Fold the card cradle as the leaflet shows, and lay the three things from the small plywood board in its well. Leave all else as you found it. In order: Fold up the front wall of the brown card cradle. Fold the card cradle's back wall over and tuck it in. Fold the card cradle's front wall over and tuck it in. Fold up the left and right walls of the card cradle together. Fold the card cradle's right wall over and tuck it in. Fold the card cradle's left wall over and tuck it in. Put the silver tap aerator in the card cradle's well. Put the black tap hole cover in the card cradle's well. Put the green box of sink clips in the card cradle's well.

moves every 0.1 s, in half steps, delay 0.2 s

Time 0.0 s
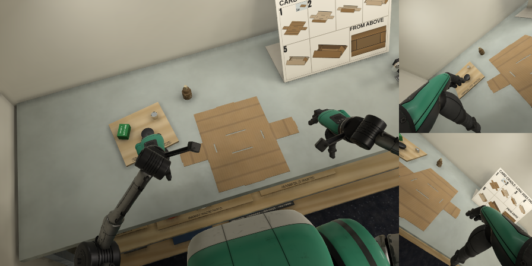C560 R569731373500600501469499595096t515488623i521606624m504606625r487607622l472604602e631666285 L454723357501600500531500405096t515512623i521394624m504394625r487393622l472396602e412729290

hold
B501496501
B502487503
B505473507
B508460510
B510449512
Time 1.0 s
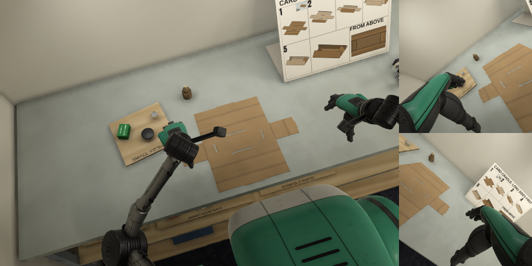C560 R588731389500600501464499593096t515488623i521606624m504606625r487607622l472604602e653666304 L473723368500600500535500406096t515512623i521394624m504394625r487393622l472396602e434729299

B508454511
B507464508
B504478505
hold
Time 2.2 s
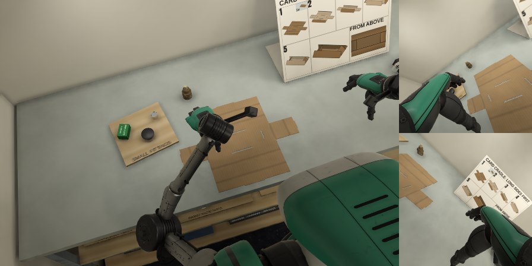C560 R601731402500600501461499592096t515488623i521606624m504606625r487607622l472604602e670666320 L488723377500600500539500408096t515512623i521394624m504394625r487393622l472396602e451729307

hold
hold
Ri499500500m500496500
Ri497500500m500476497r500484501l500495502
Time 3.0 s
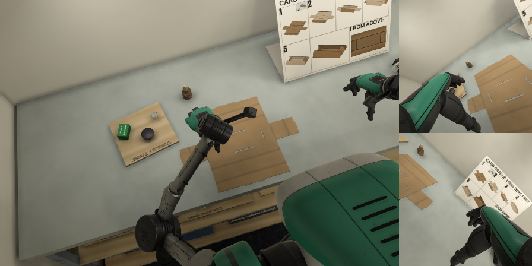C560 R601731402500600501461499592077t515488623i517605624m505556604r488560611l474571608e670666320 L487723377501600500539500408096t515512623i521394624m504394625r487393622l472396602e451729307

Rr501497481l501493468
Rm500499495l500500490
Rr500500498l501500498
Rm500500497r500500498l501500498
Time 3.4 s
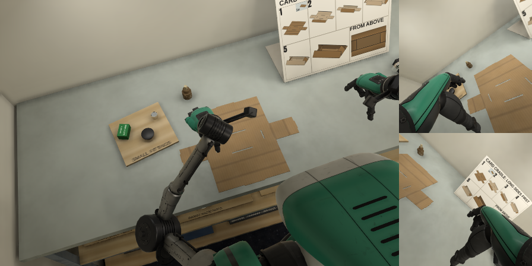C560 R601731402500600501461499592072t515488623i515605624m506544577r490539570l479538562e670666320 L487723377501600500539500408096t515512623i521394624m504394625r487393622l472396602e451729307

Rr500500498 Lr500504501
Rr500500498 Li501500500m501500500r500524499l501512505
Li502500500m502500500r501558481l504543504
Rr500501499l500501499 Li502500500r502559455l507562480
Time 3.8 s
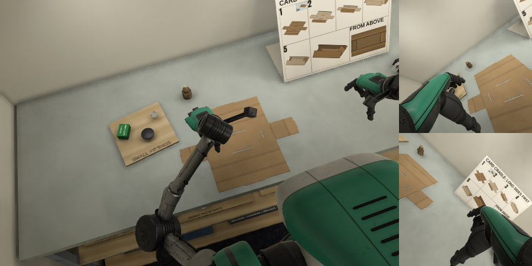C560 R601731402500600501461499592072t515488623i515605624m506544574r490539568l479538561e670666320 L487723377501600500539500408096t515512623i521394624m504394625r488401623l472398604e451729307

Rr500501499 Lr503537450l505549456
Lr501510468l503521458
Lr501501490l500502477
Lr500500498l500499493
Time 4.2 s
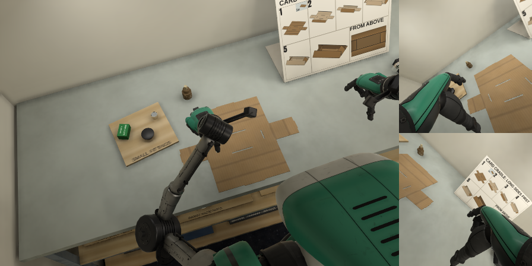C560 R601731402500600501461499592072t515488623i515605624m506544574r490540566l479539560e670666320 L487723377501600500539500408096t515512623i523394624m506394625r490460572l478462568e451729307

Lr500500498l500499497
Lr500499496l501500498
Re506512502
Re511526504 Lr500500498
Re513534504 Lr500500499
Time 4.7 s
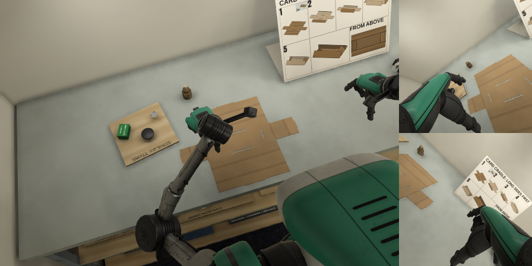C560 R601731402500600501461499592072t515488623i515605624m506544574r490540566l479539560e670667320 L487723377501600500539500408096t515512623i523394624m506394625r490460568l479461560e451729307

R479506506t500505502i500489502e512552534 L500504500500512500500t500495501i501509501m500506500e489496488
R442516516498502499500t500511502i500483500e505582586 L502514501500532500500t500489501i501514501m500511500e469486466
R409522526498504499500t500511501i500484496e489620627 L500522500500546500500t500489501i500514500m500512500e456478449
R401526530498506499500t500511499i500489489 L500526500500552500500t500487500i500510500m500512500e461488451
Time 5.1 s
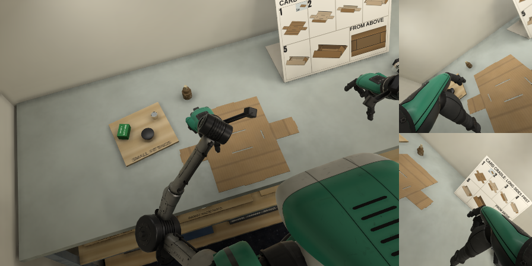C560 R598732402500600501461499592066t515490624i515599625m506544574r490540566l479539560e672677327 L488724377500600500534500406096t515509624i524400625m506397625r490460566l479461560e449728304

R405524531500506500500t500509495i501489484e439674625 L500526500500552500500t500495500m500505500e475502460
R404526529500504500500t500510490i501490488e413660608 L503524499501554498500t500495500m500505500
R398524529500504500500t500512484i501490494e394622595 L503524499501554498500t500496500i500502500m500502500
R394526528t500510486i500497498 L503526499500554500500t500489500i499505500m500505500r500500498l500499498
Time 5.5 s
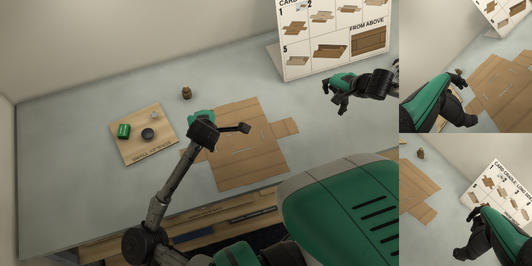C560 R579737409500600499464501593041t515506622i516579611m506544574r490540566l479539560e661709353 L488729377500600500499500400071t515497624i524413625m506410625r490460566l479461560e443727296

R393526530501504498500t501511492i501495500 L503528499500556500500t500499500i499500500m500501500r500500499l500499500
R393528530499504497500t500501501i501497499 L501526498500556500500t500501500i500498500m500501500
R393528530498504499500t501506499i502490497m500500498r500500498l500500498 L501526498501554498500r500500501l500500501
R396528528500504500500t500502499i500499500m501500500r499500500l500499500 L502524501501554498500
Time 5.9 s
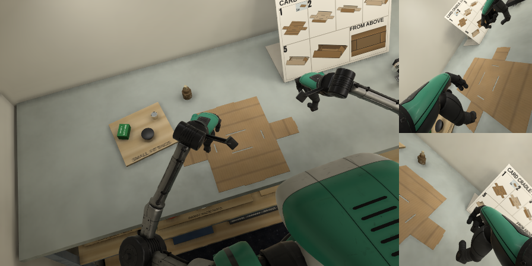C560 R558742414501600498467502594024t516519607i517572608m506544574r490540566l479539560e639724367 L489734376500600500461500408062t515491624i523415626m506413625r490460565l479460559e442729292

R396528528500504500500t500500498m500500501r500500501l500500501 L504526499500556500500
R395528530500504500500t500502499m500500501r500500501l500500501 L504526499500556500500
R395530530499504502500 L503526499500554500500
R395530530499504502500 L502526501500554500500
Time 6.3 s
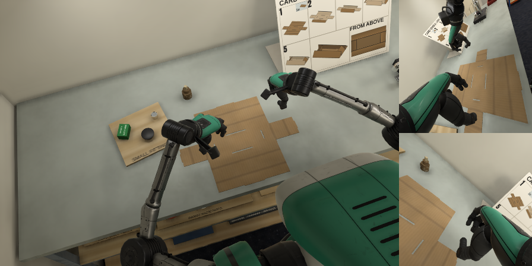C560 R534749421502600496470505595021t516521607i517570608m506544574r490540566l479539560e617728374 L489740376500600500426500433065t515493624i524413625m506413625r490460566l479460560e444731293

R398530529500504500500 L506530500500554500500
R406530528500504500500 L514538503500552500500
R422534525 L520548504500542500500
R443538519 L527556507
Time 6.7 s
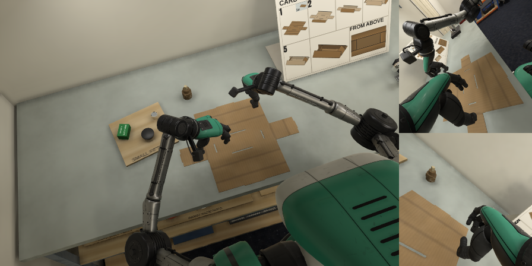C560 R516754426502600495472506596018t516524606i517570608m506544574r490540566l479539560e597727375 L490745376500600500408500460065t515493624i524413625m506413625r490460566l479460560e447732298

R463544515 L527562507499506502500
R482548509501502503500 L523562506
R496542507 L516552503500500500500
R501526503 L510528501
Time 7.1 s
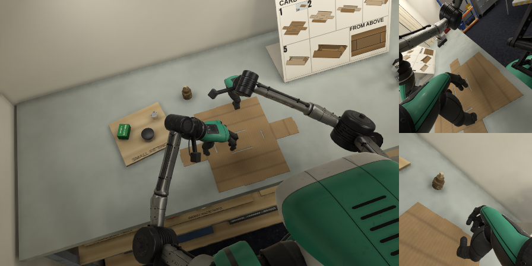C560 R505762430502600495473506596018t516524606i517570608m506544574r490540566l479539560e588728373 L495757378500600500404500473065t515493624i524413625m506413625r490460566l479460560e450736299

hold
hold
R500498500
L498500499
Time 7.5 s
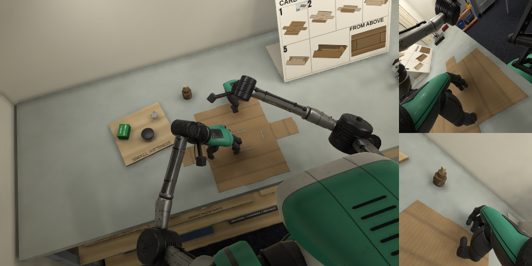C560 R505766430501600495474505596018t516524606i517570608m506544574r490540566l479539560e588729373 L497762378500600500404500473065t515493624i524413625m506413625r490460566l479460560e451737298

L498504499
L500510500
L500514500
L500514500
L501514498
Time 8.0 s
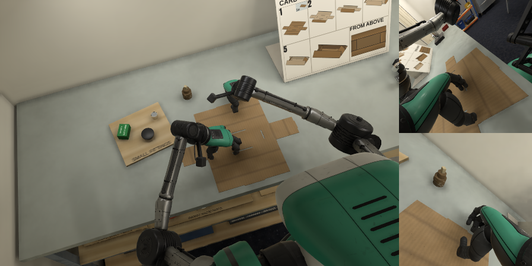C560 R505766430501600495474505596018t516524606i517570608m506544574r490540566l479539560e588729373 L496763378500600500404500473065t515493624i524413625m506413625r490460566l479460560e451738298

L501514498
L501518498
L500522500
L500528500m501499501
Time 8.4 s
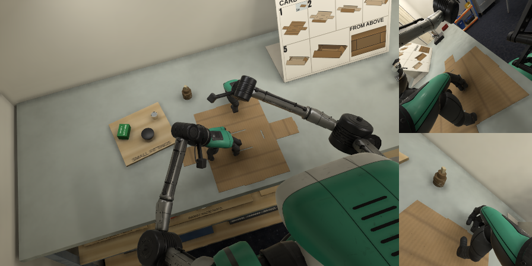C560 R505766430501600495474505596018t516524606i517570608m506544574r490540566l479539560e588729373 L497765378501600501404501473065t515493624i523414625m506414625r490460566l479460560e451738297

L498532499
hold
hold
R499506504 L498534499t499498500
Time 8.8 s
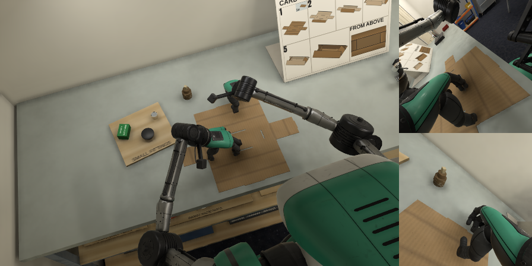C560 R505766429501600495474505596018t516524606i517570608m506544574r490540566l479539560e588729373 L497765378501600501404501473065t515494624i524414625m506415625r490460566l479460560e451738297

R498518506501500498500 L499536497m501498501
R498526506 Li500498500m501497501
R498522506 Lt499497501
R499512504
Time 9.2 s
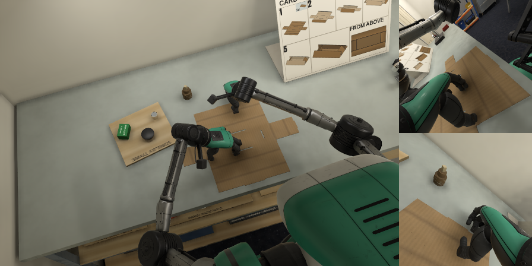C560 R505769430502600495473505596018t516524606i517570608m506544574r490540566l479539560e588730372 L497765378501600502404501473065t515494624i524415625m506415625r490460566l479460560e451739297

R499506504 Li500497501m501496501
Lt499497501
R499506504 Lt499496501
L498538499
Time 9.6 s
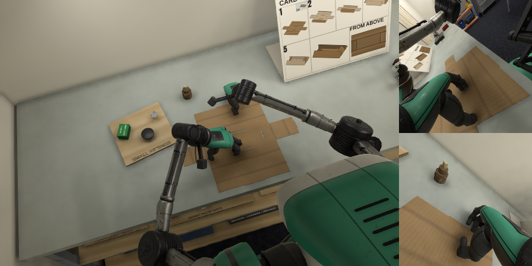C560 R505770430502600496473505596018t516524606i517570608m506544574r490540566l479539560e588730372 L497765378501600501404501473065t515494625i524415625m507414625r490460566l479460560e451739297

R499506504 L498538499t499499500
Lt500496500i500501500m500502500r500500499
Lt500490500i500505500m499505500r500500497l500500498
Lt501485499i499507500m499508499
Ri499501501 Lt500487500i500505500m500505500r500500497l501500497
R498504499498500499500 Lt500489500i500504500m500502500r500500497
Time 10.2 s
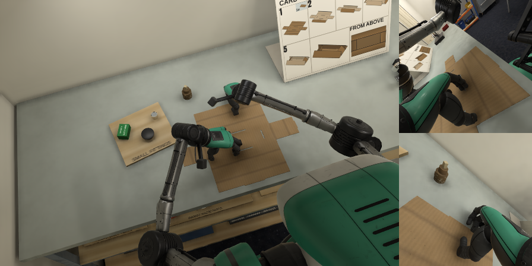C560 R505770430501600496473504596018t516524606i517570607m506544574r490540566l479539560e588730372 L497765378501600501404501473064t515494625i524415625m506417625r490460564l478460558e451738298

R499504496496500499500 Lt500491500i500503500m500497500r500500497l501499498
R499504496 Lt500493500i500502501r500500497l500500498
R501504498 Lt500495500m500496501r500499498l500500498
R501504498 Lt500496500i500501501l500500499
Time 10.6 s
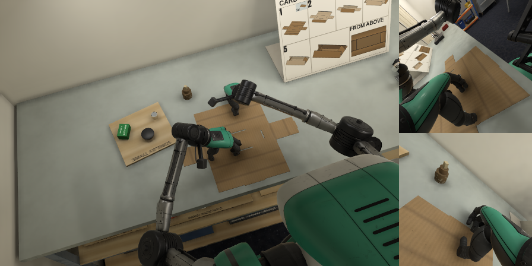C560 R505770429502600495473505596018t516524606i517571608m506544574r490540566l479539560e588730372 L497765378500600501404500473062t515494625i524414625m506419624r490460561l479460556e451738298

Lm500498500r500499501
R500504500 Lt500497500m500497500r500500502l500500502
R500504500 Lr500500503
R500504500i500499500 Li500499500l500500502
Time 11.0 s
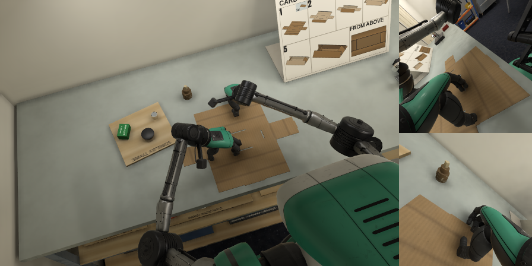C560 R505770428502600495473506596019t516524606i517571608m506544574r490540566l479539560e589731372 L497765378501600501404501473064t515494624i524415625m506417625r490459560l479460554e451739298

R500506500i500498500 Lt500497500r500500502l500500502
Ri500497500
Lr500500501
Ri500496499 Lt500498501r500500501
Ll501501501
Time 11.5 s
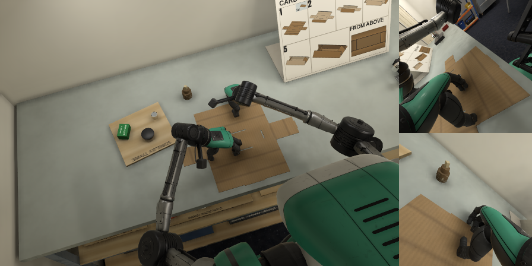C560 R505770428502600495473506596019t517524606i516573608m506544574r490540566l479539560e589731372 L497765378501600501404501473065t515494624i524414625m506415624r491459564l478460558e451739298

Ri500495499
R500506500
R501504498500500500500i501494499
R501502496502500501500
R501498496504500501500i501493498 Lr499500501
R499492496506500502500
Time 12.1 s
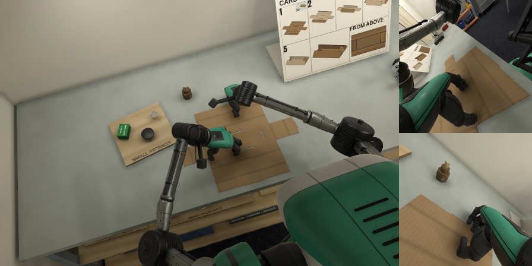C560 R506770427501600495473505596020t517524606i517573609m506544574r490540566l479539560e590731372 L497765378500600501404501473065t515494624i524415625m506415624r491459564l479461559e451738298

R499486496510500501500i501492497
R500484494512500502500i501491497
R501482490513500504500i501490496
R499482489513500504500
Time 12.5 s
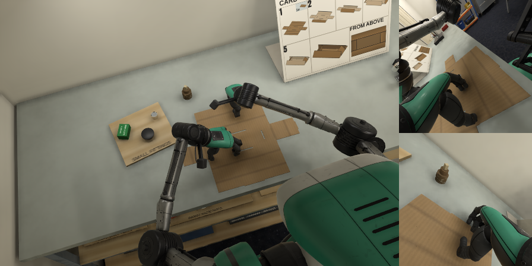C560 R506767427500600502473498596020t517524606i516573609m506544574r490540566l479539560e592732372 L497765378500600501404501474065t515494624i524415625m506415624r490459565l479461559e451738298

R500482487513500504500
R500484487514500503500i502489495
R501484485514500503500
R501486485512500502500i502488495
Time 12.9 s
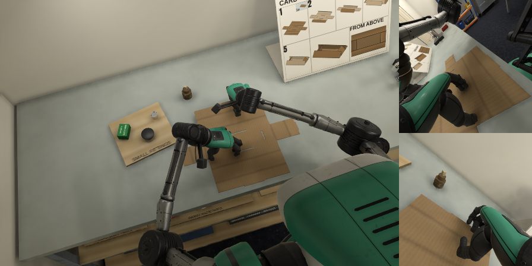C560 R506763426497599510474489596020t517524606i516573609m506544574r490540566l479539560e596733372 L497765378500600501403501474065t515495624i524415625m506415624r490459565l479461559e451738298

R501488485511498504500
R501490485511498504500
R501494485509500503500i502489496
R500498487508500501500i502489496
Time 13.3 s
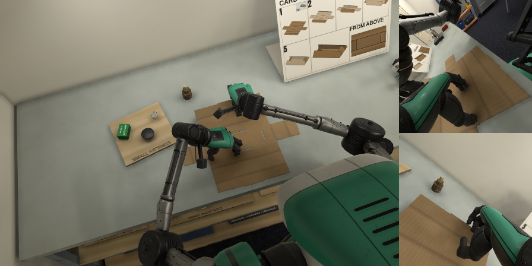C560 R507759424494598520474479594019t517524606i517571607m506544574r490540566l479539560e599734372 L497765378500600501403501474065t515494624i524415625m506415624r490459565l479461559e451738298

R498504493
Ri501490497
hold
Ri501491498
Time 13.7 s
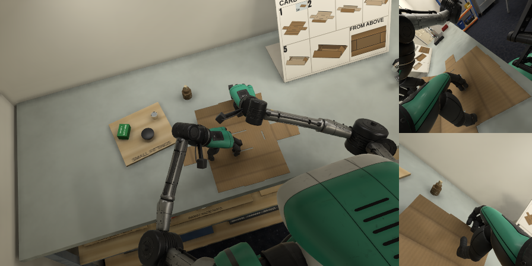C560 R507757422493597525474474593018t516524606i517569606m506544574r490540566l479539560e600734372 L497765378500600501404501474065t515495624i524415625m506415624r490459565l479461559e451738298

R497502503
R494504511491500497500
R490506518480500496500
R502498507473498493500i500495499
R520482490469498492500i499500500
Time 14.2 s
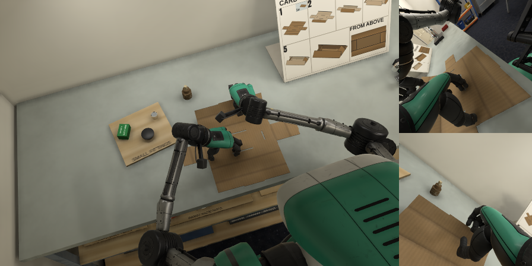C560 R507757424495598521474478594016t516524606i518566606m506544574r490540566l479539560e597733372 L497765378500600501404501474065t515495624i524415625m506415624r490459565l479461559e451738298

R540476463475500494500i499507502
R547480436485500495500i499508502
R546492414497500497500
R539500403504500499500e548522489
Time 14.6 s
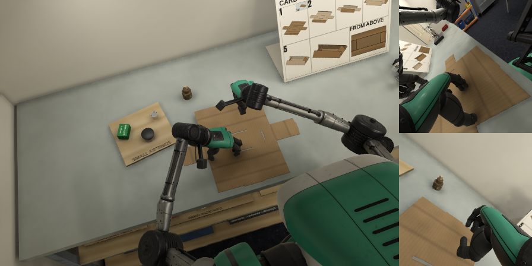C560 R514753416499600503473497596017t516524606i517568607m506544574r490540566l479539560e600732373 L497765378500600501404501474065t515494624i524415625m506415624r490459565l479461559e451738298

R534506399508500501500e545522486
R532508399510500501500e537522485
R525514399508500501500e523524482
R519520399506500500500e510526482
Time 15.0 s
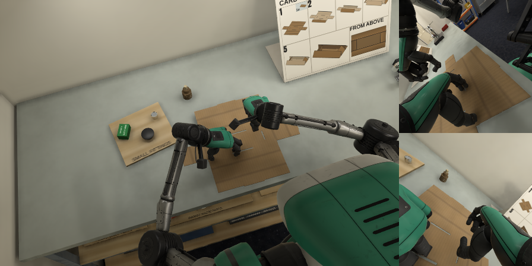C560 R520753398498600507473492596018t516524606i517570607m506544574r490540566l479539560e609737370 L497765378500600501404501474065t515494624i524415625m506415624r490459565l479461559e451738298

R509526398e496528482
R503532398e484530480
R498534404e478530478
R498536413e477516486
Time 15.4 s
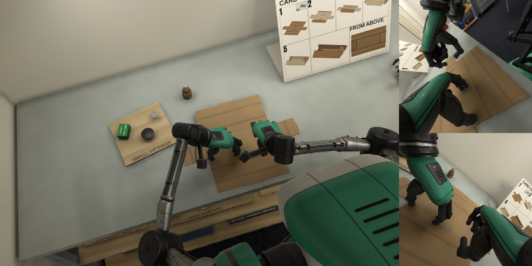C560 R524756377497599512473488596018t516524606i517570607m506544574r490540566l479539560e610742366 L497765378500600501404501474065t515494624i524415625m506415624r490459565l479461559e451739298

R499540434e487504496
R501544460e499504496
R501534484e504508495
hold
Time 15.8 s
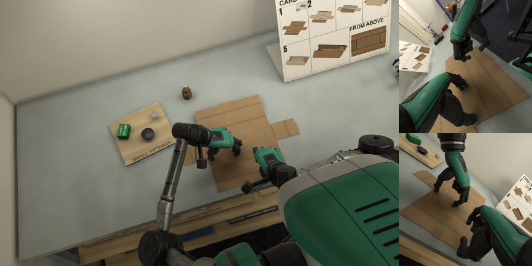C560 R524764360497599512473488596018t516524606i517570607m506544574r490540566l479539560e607745364 L497765378500600501404501474065t515494624i524415625m506415624r490459565l479461559e452738298

hold
hold
hold
hold
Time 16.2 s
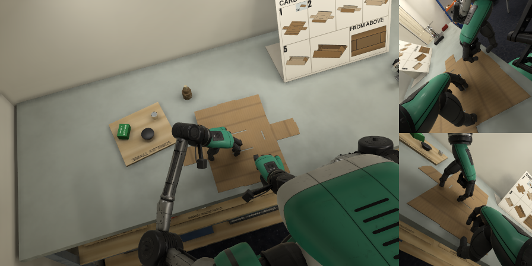C560 R525766359497599511473488596018t516524606i517570607m506544574r490540566l479539560e608745364 L497765378500600501404501474065t515494624i524415625m506415624r490459565l479461559e451739298

R496504507
R495506509
hold
hold
hold
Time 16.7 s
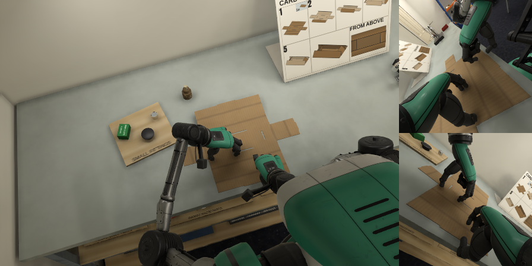C560 R524767359497599511473488596018t516524606i517570607m506544574r490540566l479539560e608745364 L497765378500600501404501474065t515494624i524415625m506415624r490459565l479461559e451739298

R497506503500502500500
R495516503500504500500
R496522501
R497516503498502499500
R496510505
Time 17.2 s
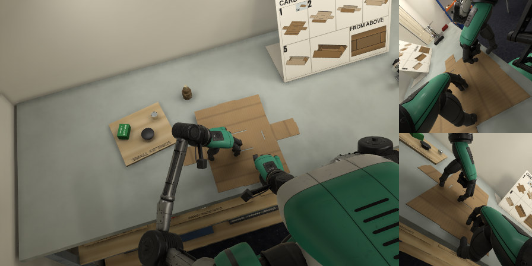C560 R524769359497599512475488596018t516524606i517570607m506544574r490540566l479539560e607746363 L497765378500600501404501474065t515494624i524415625m506415624r490459565l479461559e451739298

R496506505
R497506503
Rt501500501
hold
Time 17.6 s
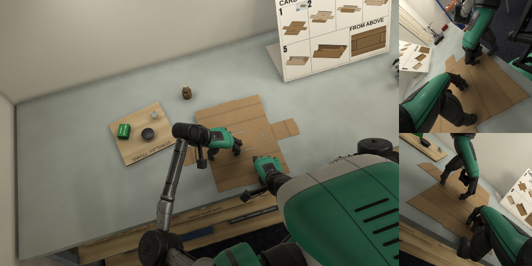C560 R524770359497599511475489596017t516524606i517570607m506544574r490540566l479539560e608747363 L497765378500600501404501474065t515494624i524415625m506415624r490459565l479461559e451739298

R498506506
Rt502499501
hold
Rt502499502
hold
R497502508
R498500512502500501500t502498502
Rt501498502
R497502508
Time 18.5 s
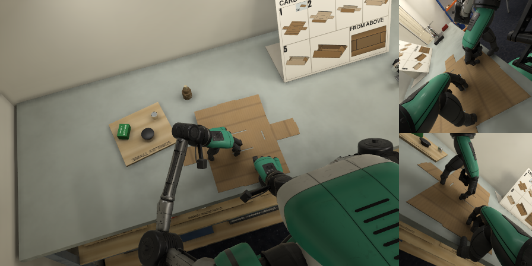C560 R524770359497599511475489596018t517524606i517570607m506544574r490540566l479539560e608746363 L497765378500600501404501474065t515494624i524415625m506415624r490459565l479461559e451739298

R497502508t500500501
R497504509
hold
R497504508t500501500
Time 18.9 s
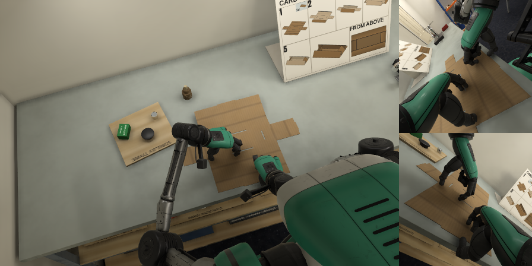C560 R524769360496599512475488596019t518522608i517570607m506544574r490540566l479539560e608746363 L497765378500600501404501474065t515494624i524415625m506415624r490459565l479461559e451739298

R497504508
R497504509
Rt500501499
Rt500502499
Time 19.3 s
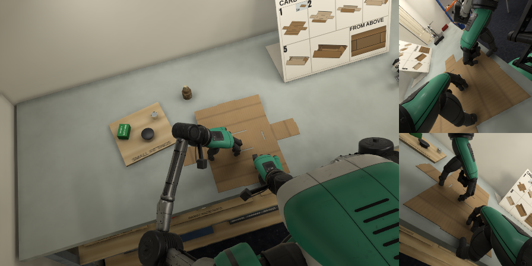C560 R524769361497599512475488596019t517523607i517570607m506544574r490540566l479539560e608746363 L497765378500600501404501474065t515494624i524415625m506415624r490459565l479461559e451739298

Rt499502499
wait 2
R498502506
R497504508499502497500
R497504509t500499500
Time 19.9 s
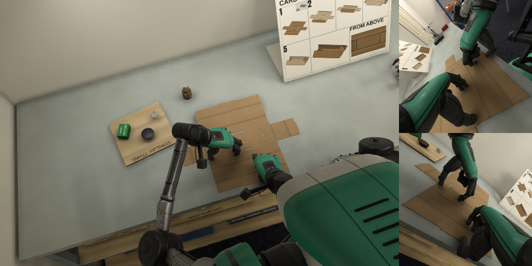C560 R524770361497599512475487596017t517524606i517570607m506544574r490540566l479539560e608746363 L497765378500600501404501474065t515494624i524415625m506415624r490459565l479461559e451739298

R497504509
R496502511
R496502511
hold
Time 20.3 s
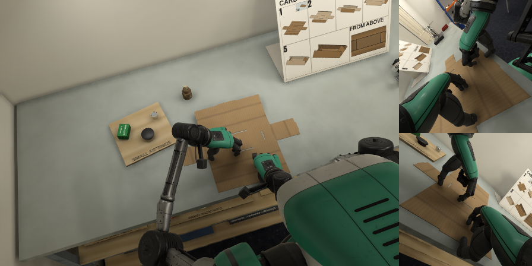C560 R524770362498599512476488596018t517524606i517570607m506544574r490540566l479539560e608746363 L497765378500600501404501474065t515494624i524415625m506415624r490459565l479461559e451739298

R498504506
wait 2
R499496497
R501490490500498500500t501500501
R504490482t500500501
